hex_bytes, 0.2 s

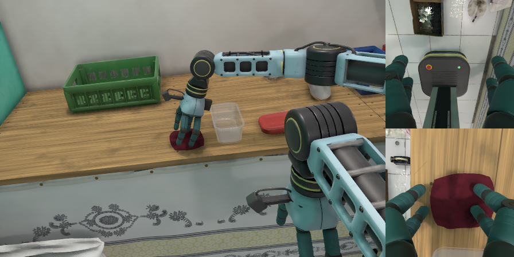R -75 544 857, -34 94 -5, -14 0 99, 66, tips 19 -41 131, 19 41 131, -19 41 131, -19 -41 132. L 137 461 361, 0 100 0, -7 0 100, 112, tips 19 66 131, 19 -66 131, -19 -66 131, -19 66 131. Camera 581, -5 52 85, 100 9 0

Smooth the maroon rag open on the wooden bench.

80380B7FC80080080051F8007C880080082680780082C8028007D6800800800800800800800000800800800800800800800800800800800800
